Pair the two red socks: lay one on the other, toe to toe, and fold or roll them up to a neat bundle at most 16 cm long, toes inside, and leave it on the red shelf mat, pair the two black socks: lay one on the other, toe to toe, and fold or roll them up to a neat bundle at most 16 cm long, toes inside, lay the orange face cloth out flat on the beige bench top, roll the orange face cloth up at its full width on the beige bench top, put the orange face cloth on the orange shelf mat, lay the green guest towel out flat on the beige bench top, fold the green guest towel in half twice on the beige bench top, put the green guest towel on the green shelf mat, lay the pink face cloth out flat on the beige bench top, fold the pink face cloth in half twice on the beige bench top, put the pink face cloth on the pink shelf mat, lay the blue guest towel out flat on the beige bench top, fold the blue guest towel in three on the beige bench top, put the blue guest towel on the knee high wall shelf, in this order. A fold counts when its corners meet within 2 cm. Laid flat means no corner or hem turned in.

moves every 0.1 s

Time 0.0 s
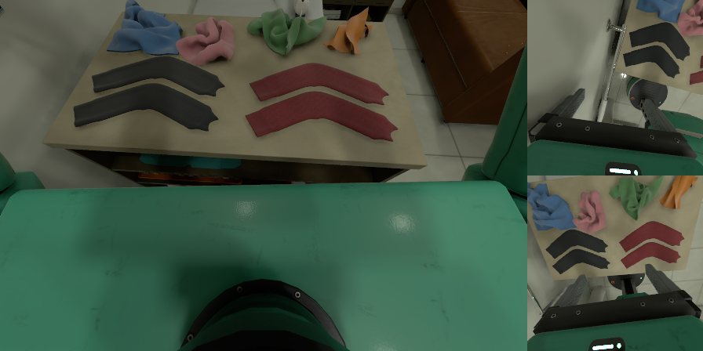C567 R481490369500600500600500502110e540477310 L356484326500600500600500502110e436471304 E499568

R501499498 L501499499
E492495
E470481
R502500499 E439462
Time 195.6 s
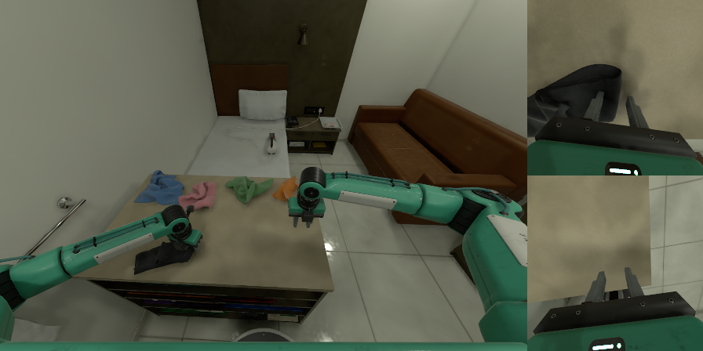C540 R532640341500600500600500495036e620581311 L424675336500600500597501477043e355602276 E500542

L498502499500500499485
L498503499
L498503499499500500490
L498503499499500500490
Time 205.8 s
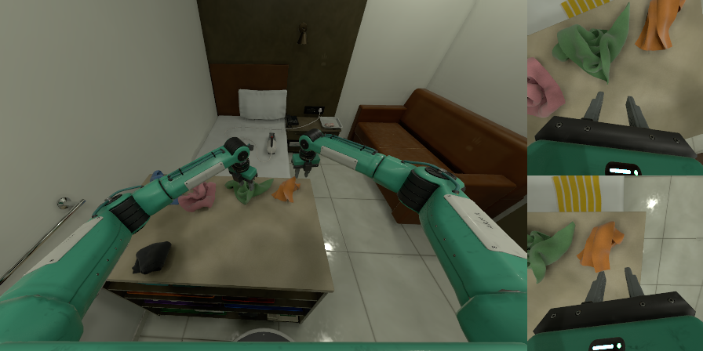C540 R542640408498599514599500513036e598576325 L479637388509599514584500446043e402597321 E500542

L498500498
hold
hold
hold
R499503498499493500500
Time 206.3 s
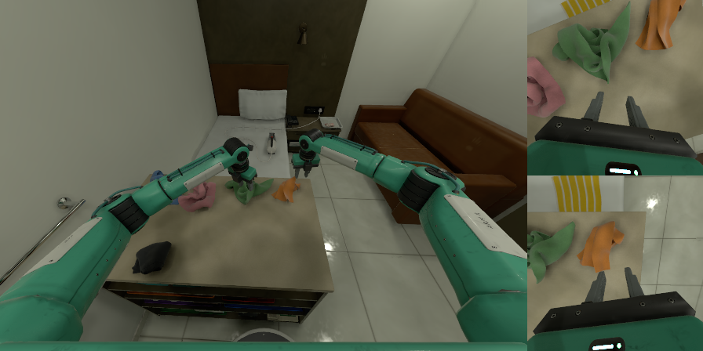C540 R542640408498599514599500513036e598577325 L478638387509599514584500446043e402597321 E500542

R497508498499485499503
R496510497499482498500
R496510496499482498495
R496510496499483499500
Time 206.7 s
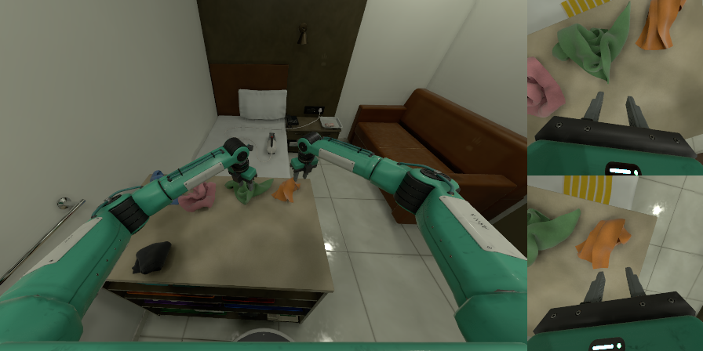C540 R541644407497599511593498537038e597578325 L478638387509599514584500446043e402597321 E500542

R496510496499483499500e492502503
R496510497499483499500
R497510497499482499500
R496510496499482498500
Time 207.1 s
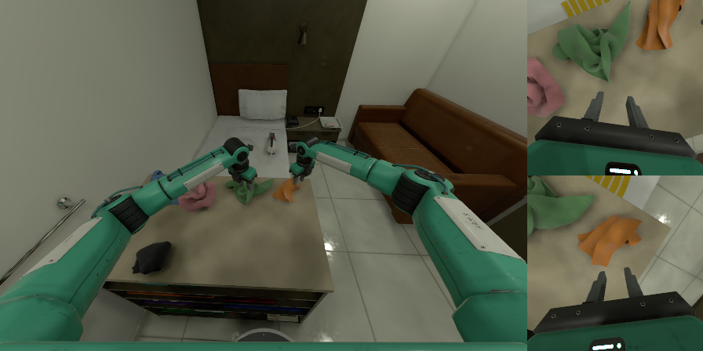C540 R539649406496600509580498560034e595580325 L478638387509599514584500446043e402597321 E500542

R496510497499483498500
R496510497499483499500
R497510497499483499503
R497509496499482498500
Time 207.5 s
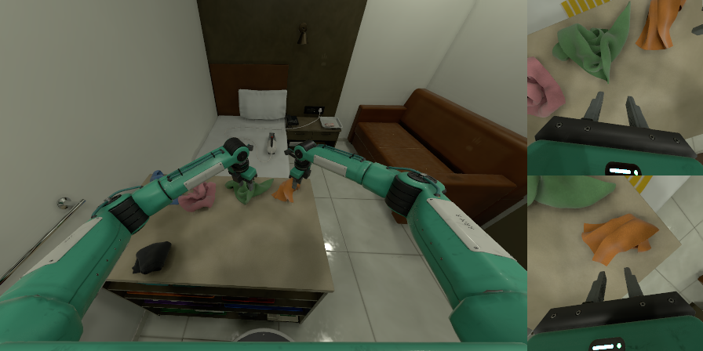C540 R538654405496600506564498576034e592582326 L479638387509599514584500446043e402597321 E500542

R496509496499482498500
R496510496499483499495
R497510497499483499494
R497510497499482499500e488502503
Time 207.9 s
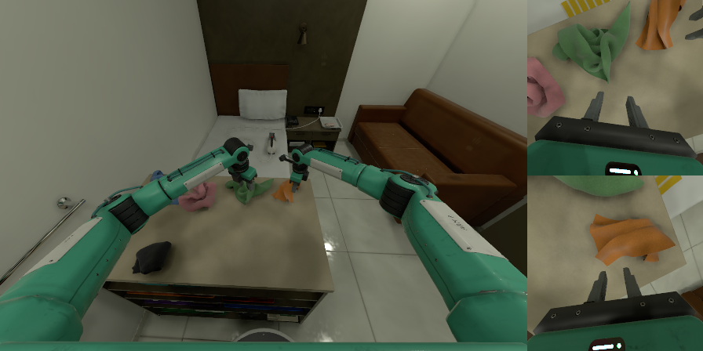C540 R536659404497600503539498592031e589584326 L478638387509599514584500446043e402597321 E500542

R496509497499482498500
R496509497499483498500
R496510497499483499500
R496510497499483499503
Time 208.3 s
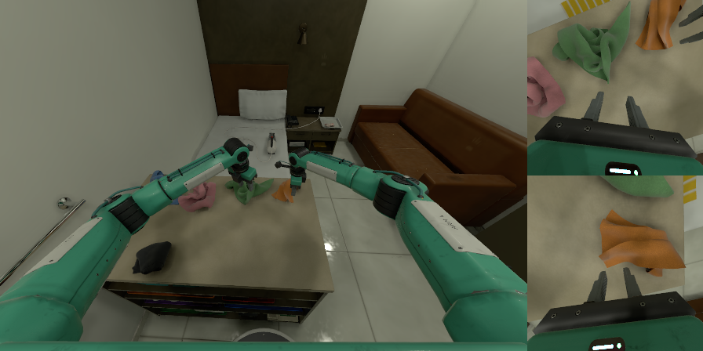C540 R535664403499600501513499599031e585585327 L479638387509599514584500446043e402597321 E500542

R497511497499484499500
R499516497500490499500
R500522498500496499496
R500524498
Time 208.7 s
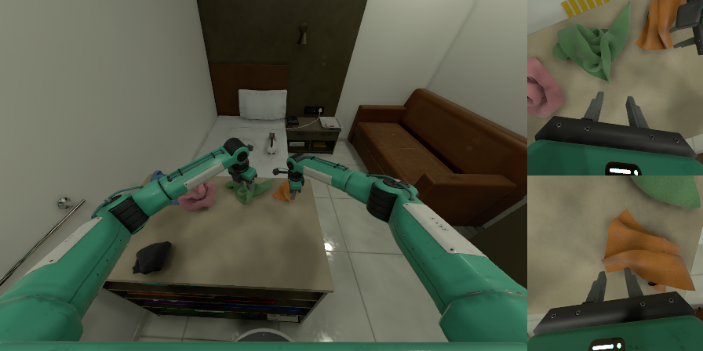C540 R534671403500600499497501600031e581589327 L478638387509599514584500446043e402597321 E500542

R500522499
R500514498
hold
hold
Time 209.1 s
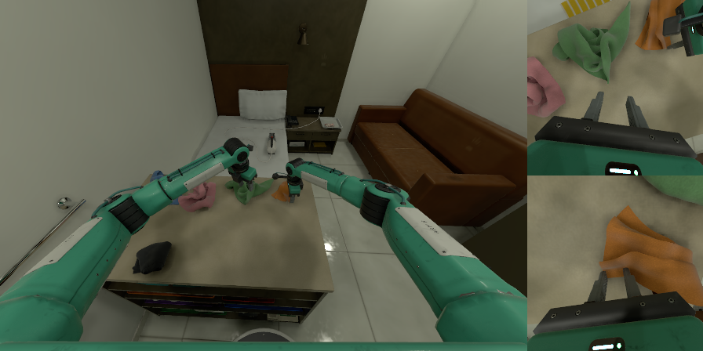C540 R534677403500600500497500600030e579592326 L479638387509599514584500446043e402597321 E500542

hold
L500499500
hold
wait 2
R500502499500501500493
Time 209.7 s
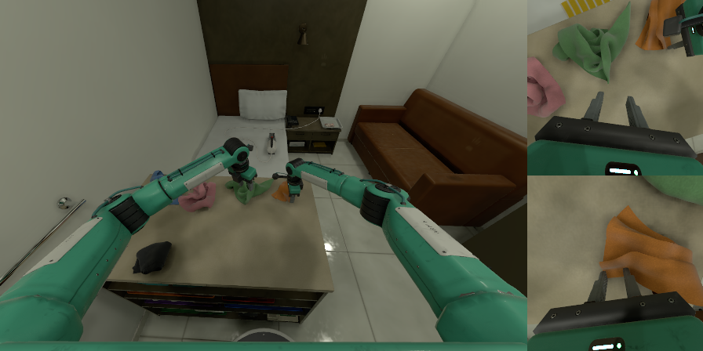C540 R534677403500600500497500600029e579592326 L478638388509599514584500446043e402597321 E500542

R500502500500501500490
R500502501
R501502501500500500492
R501502501
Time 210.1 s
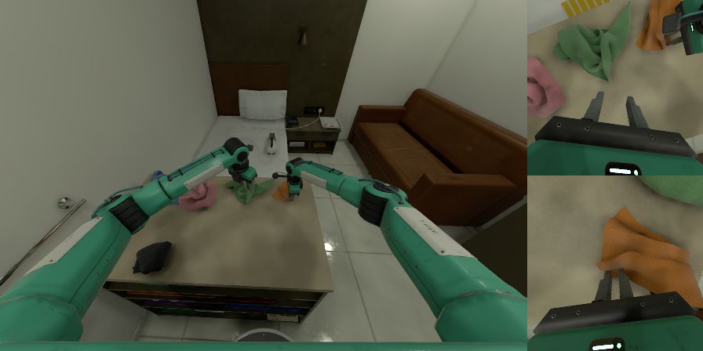C540 R534677404500600500498500600013e577592327 L478638388509599514584500446043e402597321 E500542

R501502501500500500496
R500502501
R500502501500500500497
R500502501
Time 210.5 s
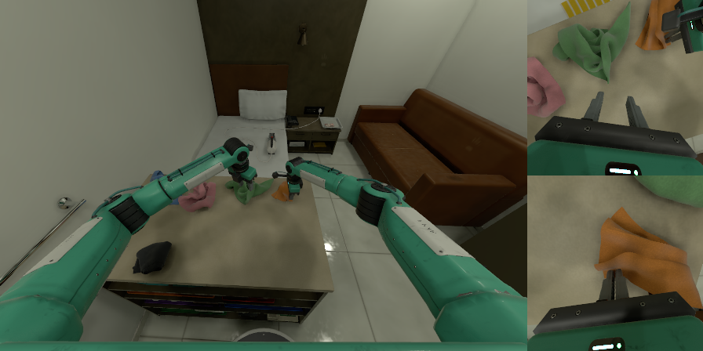C540 R533677405500600500497500600004e576592327 L478638388509599514584500446043e402597321 E500542

R501502501500500500495
R501502501
R500502501
hold
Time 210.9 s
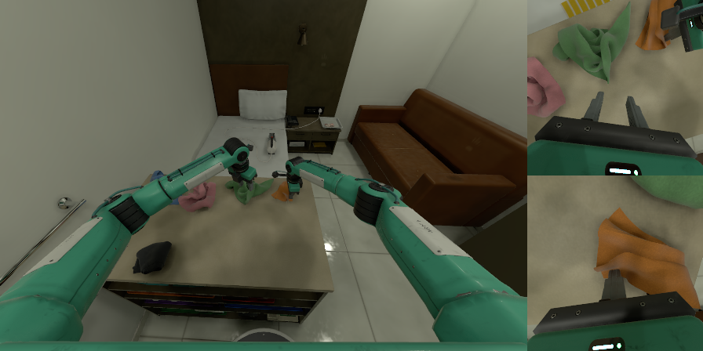C540 R533677406500600500497500600000e574592327 L478638388509599514584500446043e402597321 E500542

hold
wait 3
R501497499
R502492499
R502488499
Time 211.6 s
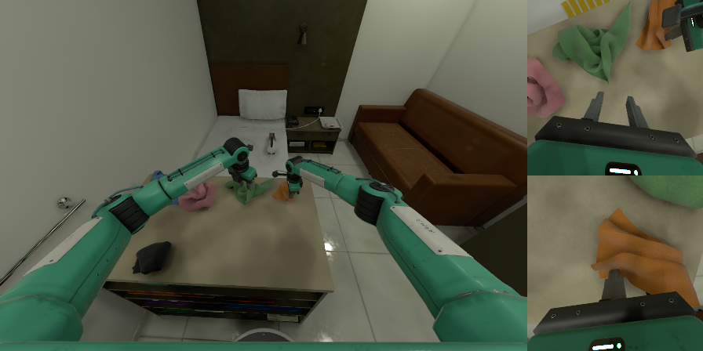C541 R534676406500600500497500600000e575592327 L479638388509599514584500446043e402597321 E500542

R501486498500500500517e502492503
R501486499e500492503
R500488500500500500523e498494502
R500489500e497496501
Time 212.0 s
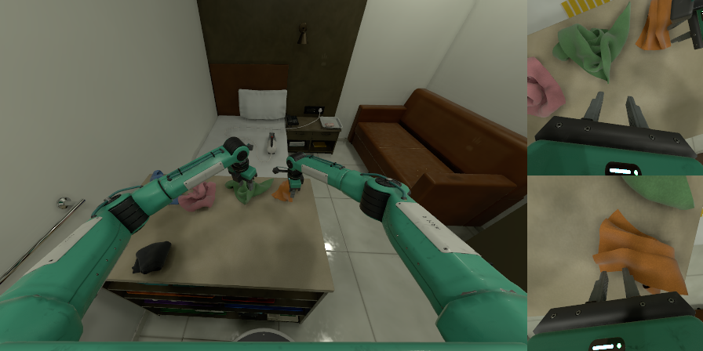C540 R534670406500600500497500600033e578588328 L478637387509599514584500446043e402597321 E500542

R500489500500500500517
R501489500
R501490500
hold
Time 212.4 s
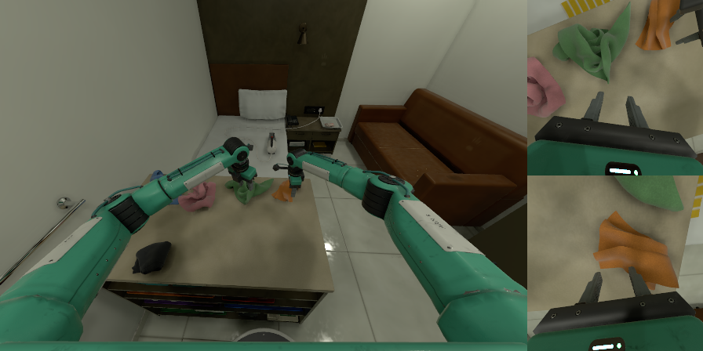C540 R534666407500600500497500600050e579586328 L478637387509599514584500446043e402597321 E500542

hold
hold
R499506498500502500500
R498514498500504500500
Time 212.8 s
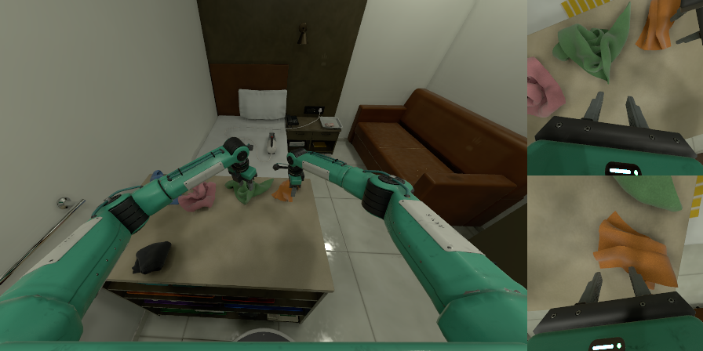C540 R534667407500600500498500600050e578586328 L478637387509599514584500446043e402597321 E500542

R498518498500505500500
R498516499501504500500
R498512499501503500500
R500510498500501500500
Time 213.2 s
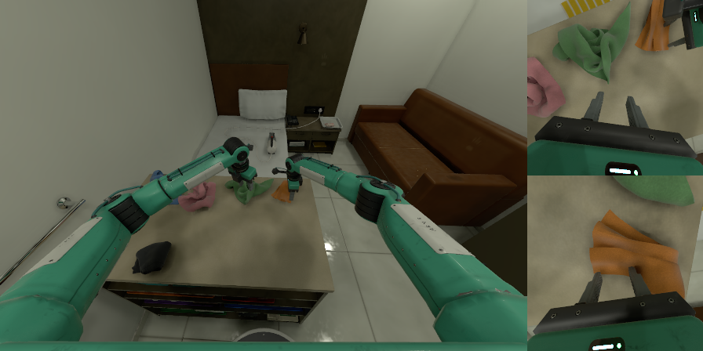C541 R533674407500600500504500600050e574590327 L478637387509599514584500446043e402597321 E500542

R500508498
R500507498
hold
R500505498
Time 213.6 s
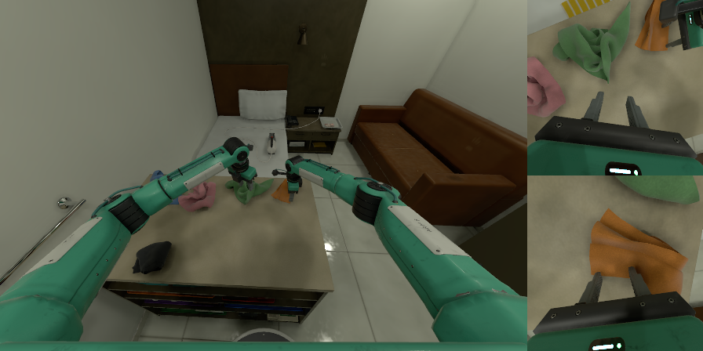C540 R533676408500600501505499600050e573592328 L478637388509599514584500446043e402597322 E500542

hold
hold
R500505497499500500494
hold
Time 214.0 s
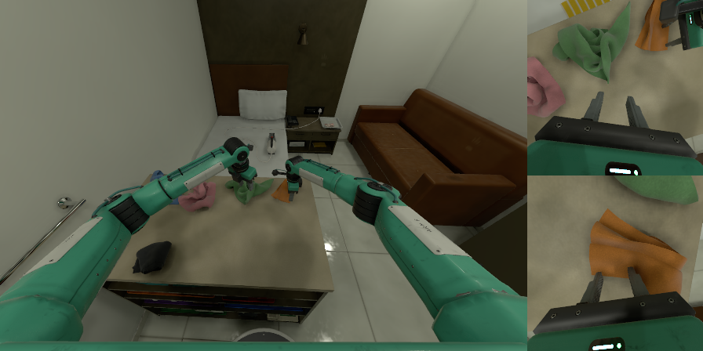C540 R533676408500600502505498600044e573592328 L479637388509599514584500446043e402597322 E500542

hold
hold
R500505496498500500495
hold
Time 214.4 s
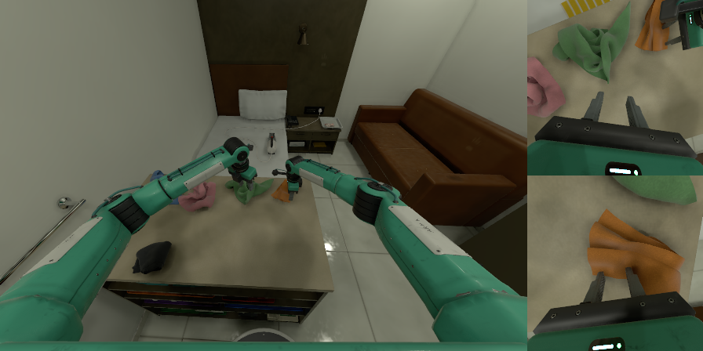C540 R533676408500600502505498600039e574592328 L479637388509599514584500446043e402597321 E500542

R500505496498499499495
hold
R500504495498500500495
hold
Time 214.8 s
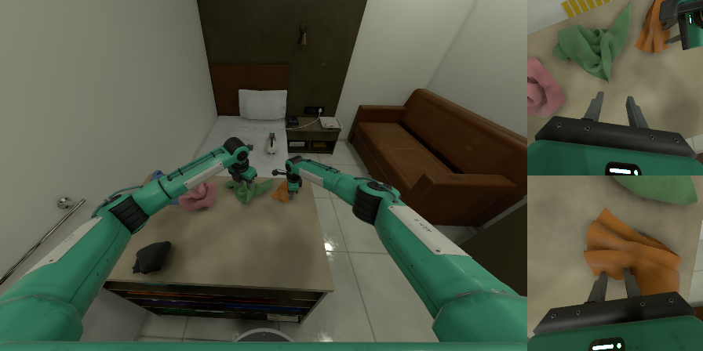C540 R533676408500600502505498600031e573592328 L479637388509599514584500446043e402597321 E500542

R501504496498500500494
hold
hold
hold
hold
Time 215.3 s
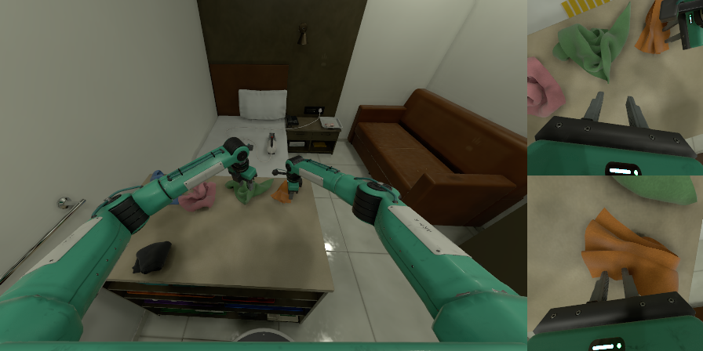C540 R533676408500600501505499600025e573592328 L479637388509599514584500446043e402597321 E500542

R501504496498500499495
hold
hold
R501505495499499500500
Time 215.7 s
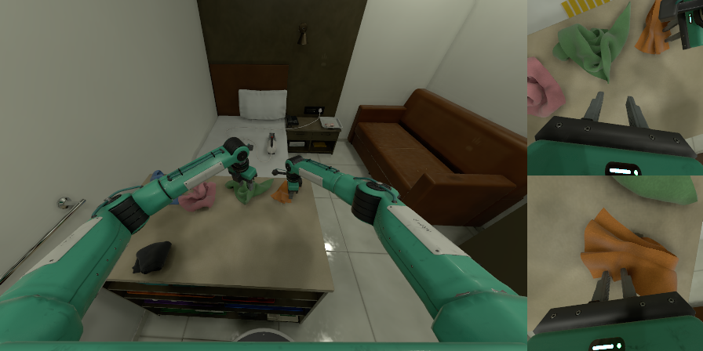C540 R533676408500600501505499600021e573592328 L478637388509599514584500446043e402597321 E500542

R501505495499499500493
hold
R500505496
hold
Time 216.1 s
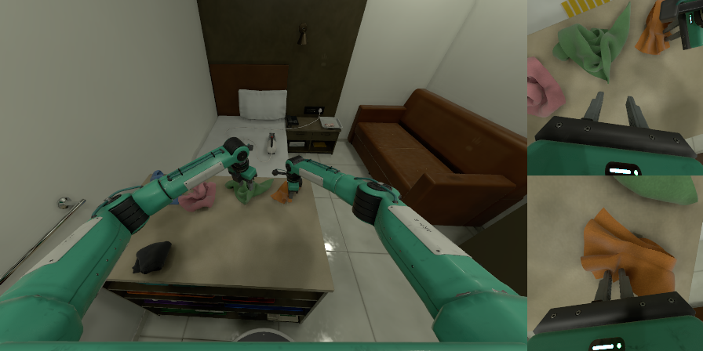C540 R533676408500600501504499600014e573592328 L478637388509599514584500446043e402597321 E500542

R500505496498500499495
hold
R500505496499500500500
hold
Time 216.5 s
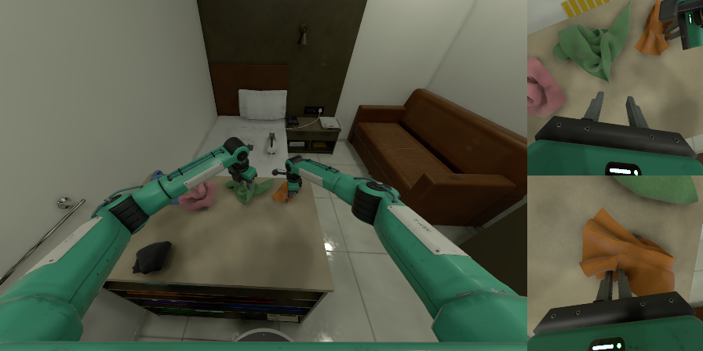C540 R533676408500600501505499600011e573592328 L479637388509599514584500446043e402597321 E500542

R501505496499500500496
hold
R501504496499500499503
hold
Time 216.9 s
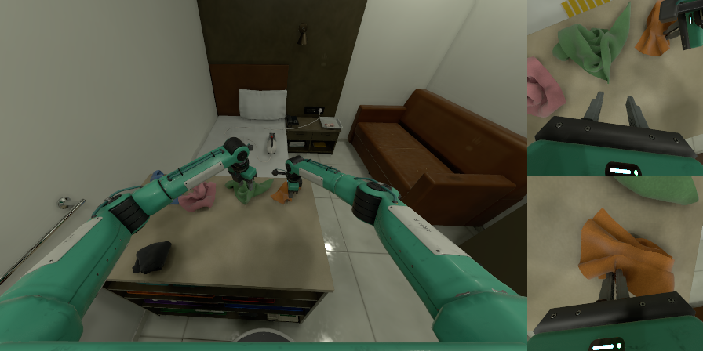C540 R533676408500600501505499600005e573592328 L479637388509599514584500446043e402597321 E500542

R501504497499499500495
hold
hold
R500504496
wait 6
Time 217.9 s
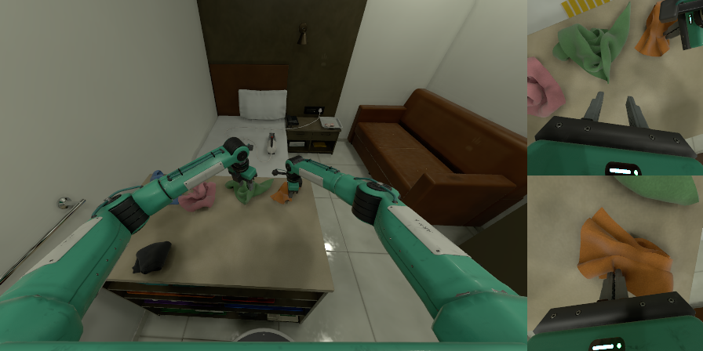C540 R533676408500600501504499600003e573592328 L478637388509599514584500446043e402597321 E500542

R502494493
R504484490e514491501
R505476491e518486501
R504474490
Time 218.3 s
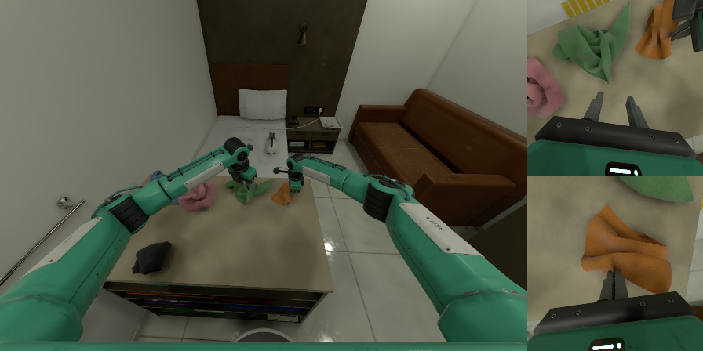C541 R534671405500600501504499600003e580588327 L478638387509599514584500446043e402597321 E500542

R504477488
R504479488 L499499498500501500500
R504485484499499500500 L499500498500507500500
R504488480499498500500 L499500497500514500500
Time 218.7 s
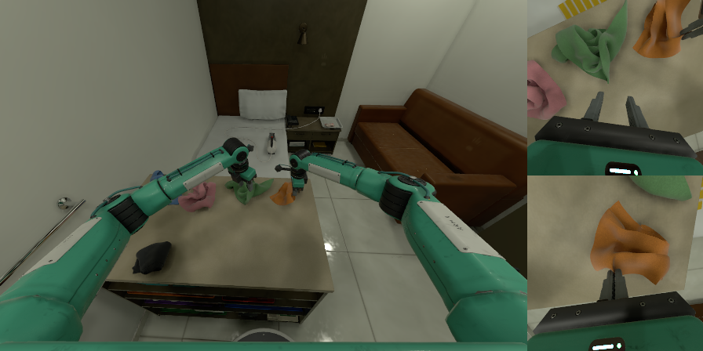C540 R536663398500600500503500600003e589585326 L478638387510599513580500440043e402597321 E500542

R504491477500497500500 L499500497500517500500
R504493475500497500500 L499499496500517499500
R504495474500497500500 L499499496500517499500
R504496475500497500500e517496494 L498500496500518500500
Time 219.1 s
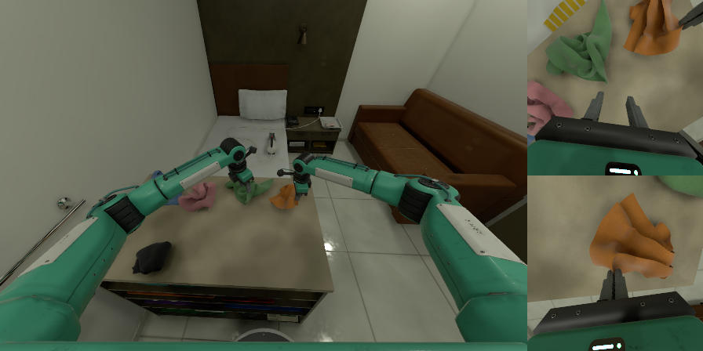C540 R537660390500600501499499600003e599584322 L478638386514599511564499423043e400596320 E500542

R504496475499497500500 L498500496500518500500
R504494476499497500500 L499499496500517500500
R504495475 L499499496501517500500
R504496475500497500500 L498500496500517500500
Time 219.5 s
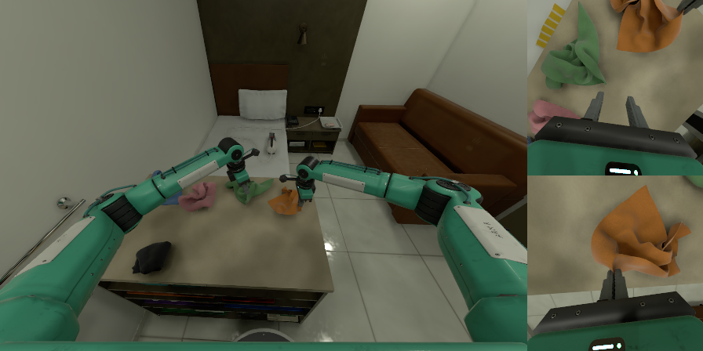C540 R539658378500600500495500600003e607582319 L477638385516599507539500408043e398595320 E500542

R504495475500497500500 L498500496500517500500
R504495475500497500500 L498500497500517500500
R504495475500497500500 L498500496500517500500
R504495475499497500500 L498500496500517500500
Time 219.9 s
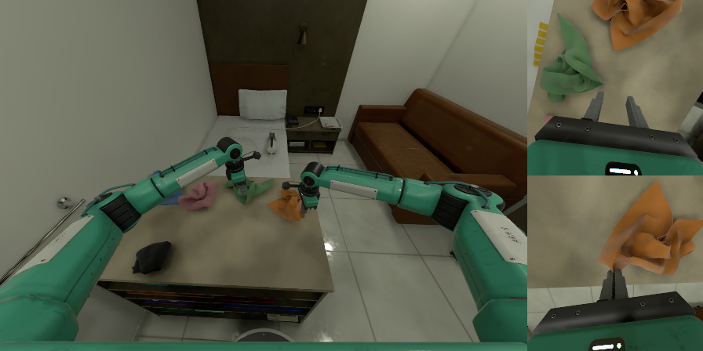C540 R541656368500600501490499600003e614581314 L477638383517599502514500401043e398594321 E500542

R504494476499497500500 L498500496500517500500e500494503
R503495477500497500500e510495494 L498500496500516500500
R501496485 L499499497500510500500
hold
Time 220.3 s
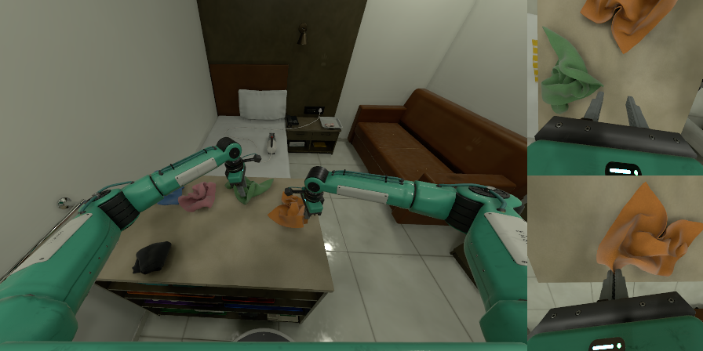C540 R542655360500600501487499599003e619579312 L476639383517599499495500400043e397592321 E500542

hold
L499499500
hold
R500499499
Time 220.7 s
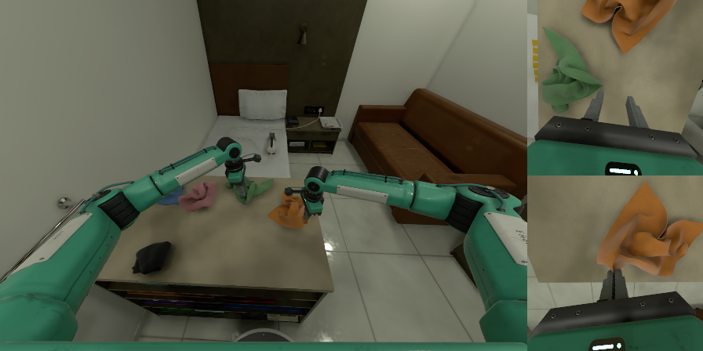C540 R542655360500600500487500599003e619579311 L476639383517599499495500400043e397592321 E500542

L500498498
L500498498
hold
hold
L507505498501507502500
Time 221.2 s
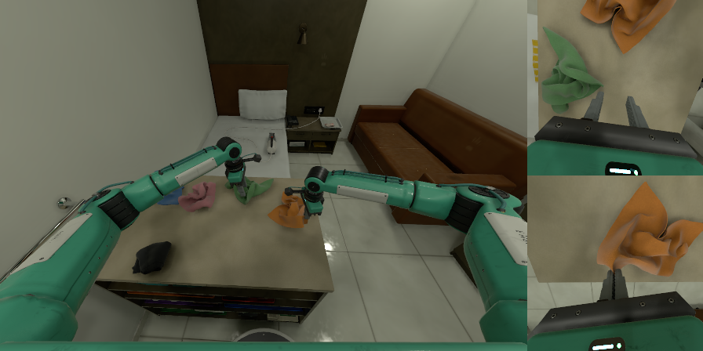C540 R542655360500600500487500599003e619579311 L476638383517599499495500400043e397592321 E500542

L514511498502513503504
L518513499502515503500
L518513499501515504500
L518513498502515504500
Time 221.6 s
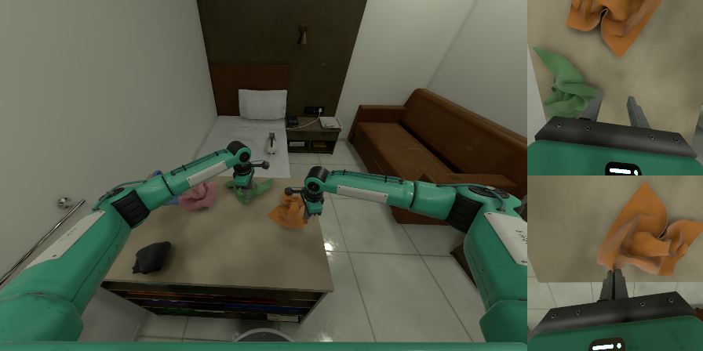C540 R542655360500600500487500599003e619579311 L483644382512599498474501403047e405593324 E500542

L518513498502515504500
L517513499502515503500
L518512499502516503503
L518512499502516504500
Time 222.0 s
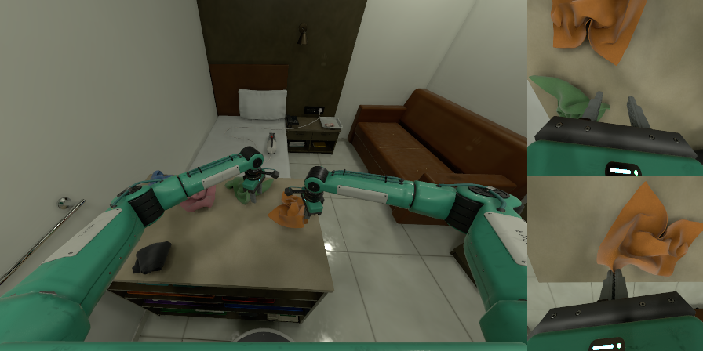C540 R542655360500600500487500599003e619579311 L490649382507600498456501410047e413593326 E500542

L518512499502515504497
L518513498502515503500
L516512498501514503500
L509507499501509502500
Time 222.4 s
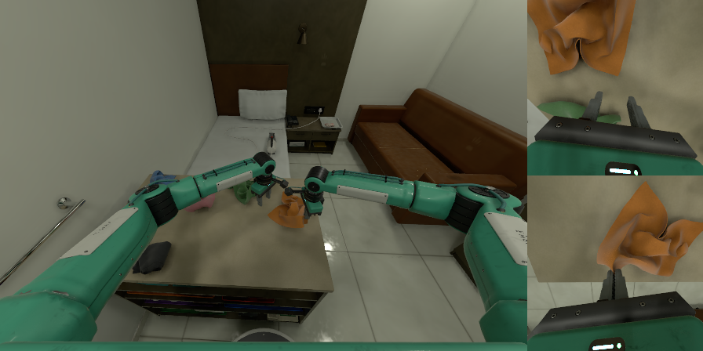C540 R542655360500600500487500599003e619579311 L499656382500600499434500425047e423594328 E500542

hold
L499499499
hold
hold
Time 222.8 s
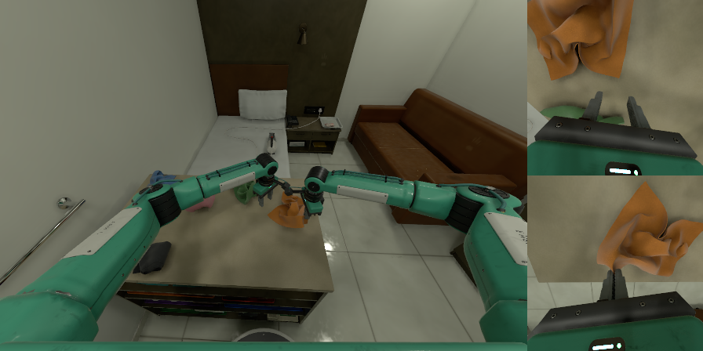C540 R542655360500600500487500599003e619579311 L499657382500600500432500427047e424594328 E500542

hold
L506508497500503500503
L512518496500506500500
L514522495500507500495
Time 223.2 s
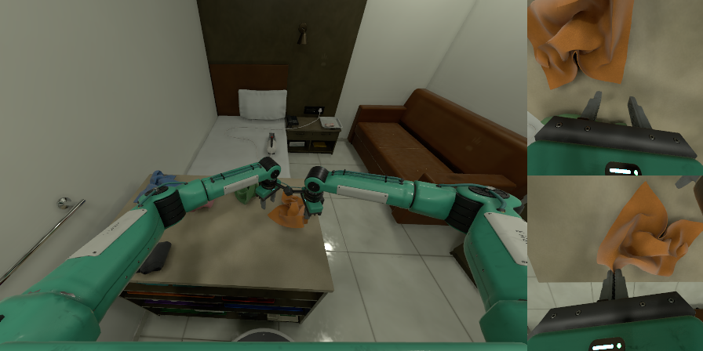C540 R542655360500600500487500599003e619579311 L503662381500600500428500431050e427595327 E500542

L514522496500508500500
L513521496501508500500
L512521496501507500500
L507518497500504500500
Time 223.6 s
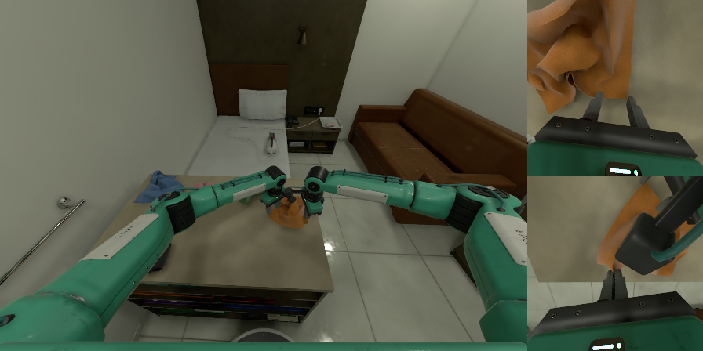C540 R542655360500600500487500599003e619579311 L509672380499600500421499439045e434599326 E500542

L502515498
L499513499
L499512499
L499507499
